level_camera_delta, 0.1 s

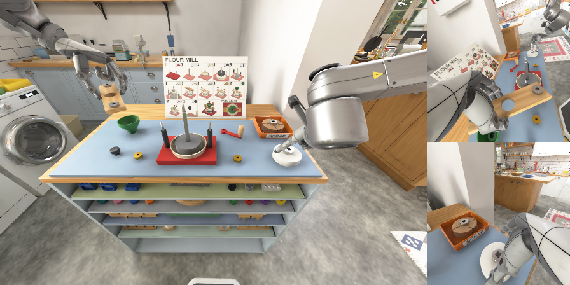R 257 300 364, -22 85 48, 91 0 42, 72, tips 9 -10 133, 16 111 134, 7 47 80, -11 43 71. L -322 160 442, 16 97 -21, -82 1 -57, 43, tips 14 -20 134, 25 -79 135, 7 -79 135, -11 -47 60. Camera 381, 0 63 77, 100 0 0

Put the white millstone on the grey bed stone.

R500502499500500500499t500499500m500500499r500500500 L500500500500500500485t501482497i499508499m499509497r500501500
